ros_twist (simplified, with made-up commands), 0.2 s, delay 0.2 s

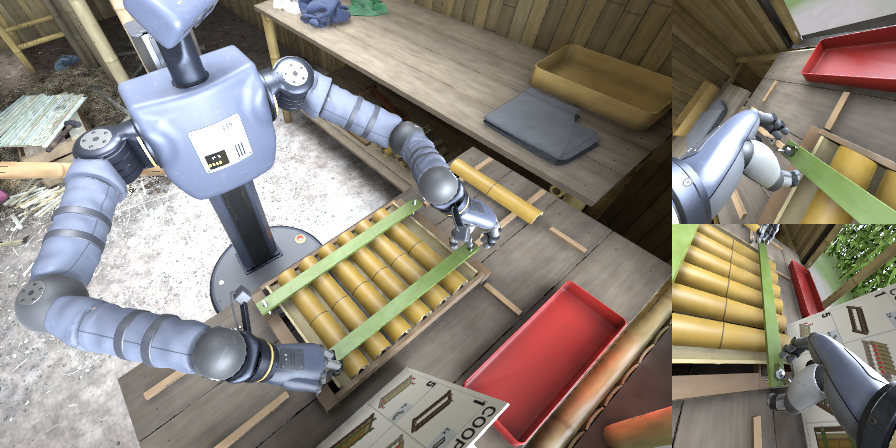R 629 -81 867, 0 0 -100, 45 89 0, 59, tips 15 10 125, 24 84 126, 6 84 125, -10 40 66, -21 39 59. L 595 372 867, 0 0 -100, -45 -89 0, 59, tips 15 -9 124, 24 -84 126, 6 -84 126, -10 -40 66, -21 -39 60. Base. Camera 840 -104 1552, -55 29 -79, 54 84 -7

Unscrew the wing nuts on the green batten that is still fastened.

right_twist: {linear: {x: 0.000, y: 0.000, z: 0.000}, angular: {x: 0.00, y: 0.00, z: 0.00}}
right_gripper: {position: 0.059}
right_thumb: {thumb_x: 0.000, thumb_y: 0.000, thumb_z: 0.000}
right_index: {index_x: 0.000, index_y: 0.000, index_z: 0.000}
right_middle: {middle_x: 0.000, middle_y: 0.000, middle_z: 0.000}
right_ring: {ring_x: 0.000, ring_y: 0.000, ring_z: 0.000}
right_little: {little_x: 0.000, little_y: 0.000, little_z: 0.000}
left_twist: {linear: {x: 0.075, y: 0.050, z: 0.008}, angular: {x: 0.00, y: 0.00, z: -0.02}}
left_gripper: {position: 0.060}
left_thumb: {thumb_x: 0.000, thumb_y: 0.000, thumb_z: 0.000}
left_index: {index_x: 0.000, index_y: 0.000, index_z: 0.000}
left_middle: {middle_x: 0.000, middle_y: 0.000, middle_z: 0.000}
left_ring: {ring_x: 0.000, ring_y: 0.000, ring_z: 0.000}
left_little: {little_x: 0.000, little_y: 0.000, little_z: 0.000}
cmd_vel: {linear: {x: 0.000, y: 0.000}, angular: {z: 0.00}}
